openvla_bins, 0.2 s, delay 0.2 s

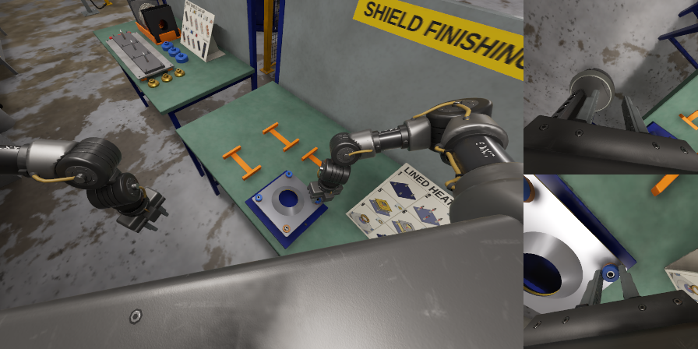R 228 101 753, 0 53 85, 99 -14 9, 29. L -329 147 593, 0 53 85, 42 -77 48, 42. Base. Head -10 58. Camera 772, 0 -53 -85

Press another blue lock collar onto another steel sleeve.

128 127 127 128 128 128 105 128 128 128 128 128 128 96 128 128 128 128 128
